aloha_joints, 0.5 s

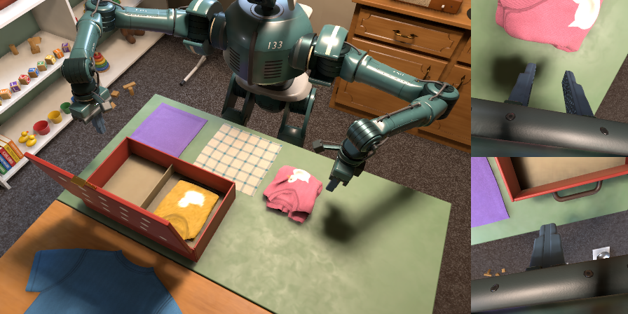R joints 116 58 -108 90 -78 91 -56, 496 -344 153, 6 1 -100, 100 -6 6, 0. L joints 92 78 -82 114 102 -95 -54, 382 338 112, 0 -14 -99, -100 2 0, 37. Torso joints 285. Base. Camera 995 317 946, -56 -25 -79, -39 92 -1
[1.612, 1.361, -1.426, 1.992, 1.774, -1.654, -0.938, 0.34, 2.019, 1.007, -1.880, 1.571, -1.362, 1.591, -0.974, 0.00, 0.285, 0.000, 0.000, 0.000]

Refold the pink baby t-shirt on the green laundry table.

[1.606, 1.329, -1.425, 1.949, 1.766, -1.654, -0.950, 0.34, 2.023, 0.998, -1.850, 1.702, -1.330, 1.584, -0.836, 0.14, 0.285, 0.000, 0.000, 0.000]
